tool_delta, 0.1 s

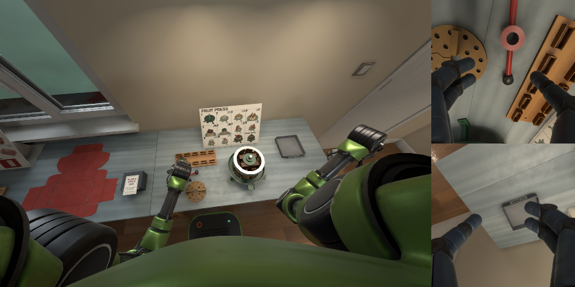R 595 636 298, 3 99 17, -98 0 17, 55, tips 0 -37 146, 12 35 147, -12 36 147. L -179 845 296, 0 100 2, -33 -2 94, 71, tips 0 44 146, 12 -44 147, -12 -43 147. Base. Head -6 59. Camera 950, 0 86 51, 100 0 0

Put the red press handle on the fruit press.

R500500500500500500501t500500500i500501500m500501500 L533514539502501491501t500500500i500500500m500500500 B500500500
